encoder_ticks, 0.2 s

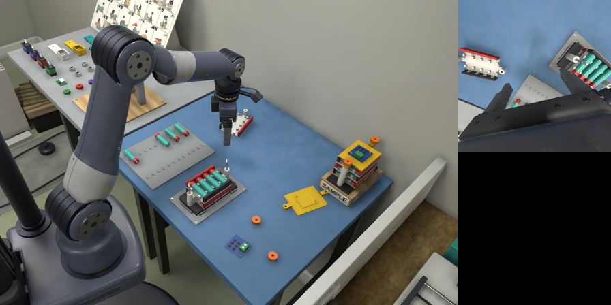R joints -18 34 76 0 70 43, 520 145 119, 0 -1 -100, -43 -90 1, 102. Torso joints 520. Base. Camera 72 -612 878, 38 61 -70, 87 -49 4
1849,2435,2918,2046,2843,2538,102,520,0,0,2048

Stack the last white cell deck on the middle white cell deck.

1818,2518,2802,2050,2871,2362,104,520,0,0,2048
